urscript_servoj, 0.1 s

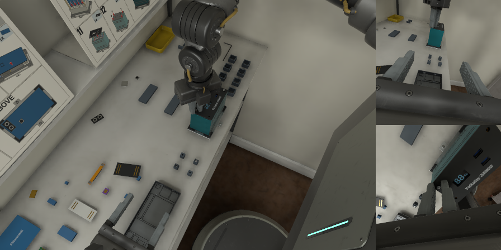R joints 88 25 -103 114 -78 -7 31, 446 -169 964, 0 -1 -100, -54 -84 1, 12. L joints 52 60 -103 114 7 25 -135, 382 135 983, 12 -98 -14, -99 -12 0, 84. Torso joints 834. Base. Camera 239 205 1585, 27 -43 -86, -83 -56 2
servoj([1.5422, 0.4392, -1.8044, 1.9952, -1.3622, -0.1237, 0.5415]) # right
rq_move(227) # right
servoj([0.9067, 1.0414, -1.8022, 1.9978, 0.1259, 0.4418, -2.3490]) # left
rq_move(61) # left
set_torso([0.834])
set_base([0.000, 0.000, 0.0000])

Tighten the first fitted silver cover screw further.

servoj([1.5439, 0.4390, -1.8035, 1.9958, -1.3634, -0.1217, 0.5421]) # right
rq_move(208) # right
set_base([0.000, 0.000, 0.0003])
